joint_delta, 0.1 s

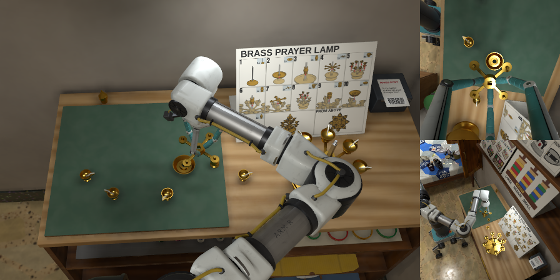R joints 78 57 -78 114 83 -94 77, 549 -271 133, 1 0 -100, 94 -35 1, 23, tips 0 -21 198, 16 11 198, -12 8 198. Torso joints 366. Base. Camera -124 -221 1183, 55 -6 -83, -7 -100 3

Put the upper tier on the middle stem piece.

R521573526504534472362503t500530489i465476481m533476481 B500500500
